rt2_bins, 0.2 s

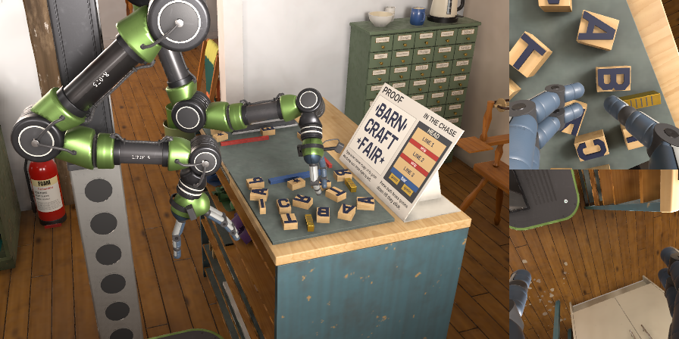R 108 -226 96, 27 -3 -96, 96 -11 27, 126, tips 0 -75 146, 12 74 147, -12 74 147. L 476 -59 96, 16 -10 -98, -52 -86 0, 20, tips 0 19 145, 12 -18 147, -12 -18 147. Base. Camera -111 -1318 876, 27 84 -47, 95 -30 -1

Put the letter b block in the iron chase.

0 128 128 128 128 128 128 0 128 128 128 128 128 128 128 128 128 128 114 118 141 147 143 215 128 128 128 128 128 128 128 128 128 128 128 128
